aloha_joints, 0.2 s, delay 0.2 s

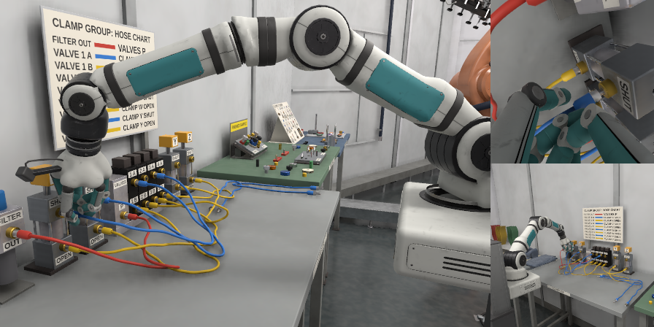R joints -28 52 58 -17 59 108, 754 300 128, 31 -12 -94, 28 -94 21, 23, tips 0 -16 146, -20 6 93, 15 22 146, -9 13 147, 12 4 124. Torso joints 670. Base. Camera 159 806 393, 40 -89 -22, -91 -41 1
[-0.492, 0.903, 1.007, -0.304, 1.021, 1.878, 0.15, 0.000, -0.016, 0.146, -0.020, 0.006, 0.093, 0.015, 0.022, 0.146, -0.009, 0.013, 0.147, 0.012, 0.004, 0.124, 0.670, 0.000, 0.000, 0.000]

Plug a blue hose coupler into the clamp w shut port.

[-0.474, 0.805, 1.186, -0.286, 0.837, 1.814, 0.15, 0.000, -0.016, 0.146, -0.020, 0.006, 0.093, 0.015, 0.022, 0.146, -0.009, 0.013, 0.147, 0.012, 0.004, 0.124, 0.670, 0.000, 0.000, 0.000]
